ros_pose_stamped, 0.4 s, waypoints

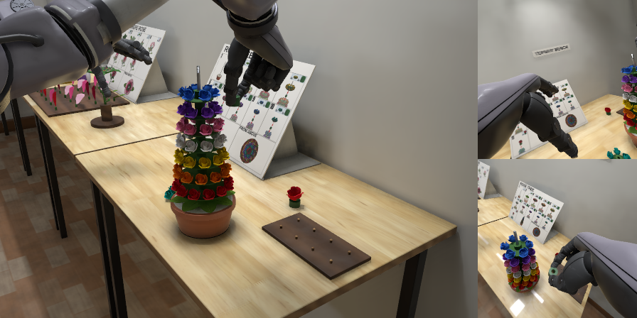R 491 -283 290, -19 31 -93, 95 30 -9, 4, tips 15 32 124, 21 58 125, 5 45 63, -12 42 56, -28 40 51. L 462 114 256, 45 -49 -75, -82 11 -56, 96, tips 15 12 123, 26 -105 124, 5 -106 125, -16 -106 122, -40 -102 103. Base. Camera 113 -833 468, 52 76 -39, 82 -57 0
right_pose: {position: {x: 0.4907, y: -0.2831, z: 0.2903}, orientation: {x: -0.588, y: -0.787, z: -0.070, w: 0.173}}
right_gripper: {position: 0.0039}
right_thumb: {thumb_x: 0.0148, thumb_y: 0.0323, thumb_z: 0.1239}
right_index: {index_x: 0.0214, index_y: 0.0575, index_z: 0.1252}
right_middle: {middle_x: 0.0050, middle_y: 0.0448, middle_z: 0.0627}
right_ring: {ring_x: -0.0117, ring_y: 0.0421, ring_z: 0.0559}
right_little: {little_x: -0.0277, little_y: 0.0397, little_z: 0.0512}
left_pose: {position: {x: 0.4619, y: 0.1141, z: 0.2564}, orientation: {x: -0.566, y: 0.744, z: -0.354, w: 0.032}}
left_gripper: {position: 0.0960}
left_thumb: {thumb_x: 0.0151, thumb_y: 0.0120, thumb_z: 0.1231}
left_index: {index_x: 0.0259, index_y: -0.1055, index_z: 0.1244}
left_middle: {middle_x: 0.0050, middle_y: -0.1062, middle_z: 0.1253}
left_ring: {ring_x: -0.0161, ring_y: -0.1063, ring_z: 0.1217}
left_little: {little_x: -0.0397, little_y: -0.1021, little_z: 0.1032}
base: {forward: 0.0000, left: 0.0000, turn_left: 0.000}

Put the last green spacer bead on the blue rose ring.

right_pose: {position: {x: 0.4919, y: -0.1933, z: 0.3554}, orientation: {x: -0.563, y: -0.805, z: -0.066, w: 0.176}}
right_gripper: {position: 0.0000}
right_thumb: {thumb_x: 0.0169, thumb_y: 0.0404, thumb_z: 0.1218}
right_index: {index_x: 0.0209, index_y: 0.0508, index_z: 0.1229}
right_ring: {ring_x: -0.0116, ring_y: 0.0422, ring_z: 0.0558}
right_little: {little_x: -0.0274, little_y: 0.0398, little_z: 0.0511}
left_pose: {position: {x: 0.4620, y: 0.1150, z: 0.2566}, orientation: {x: -0.566, y: 0.744, z: -0.354, w: 0.032}}
left_thumb: {thumb_x: 0.0150, thumb_y: 0.0119, thumb_z: 0.1231}
left_index: {index_x: 0.0259, index_y: -0.1054, index_z: 0.1244}
base: {forward: 0.0001, left: -0.0001, turn_left: 0.000}
